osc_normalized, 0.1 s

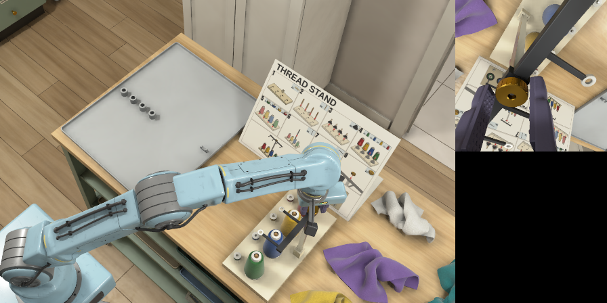R 559 -411 296, -1 -1 -100, -74 67 1, 35. Base. Camera -21 -639 1464, 42 34 -84, 66 -75 2

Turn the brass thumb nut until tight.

[-0.011, -0.010, -0.001, 0.000, 0.003, 0.208, 0.02, 0.000, 0.000, 0.000]
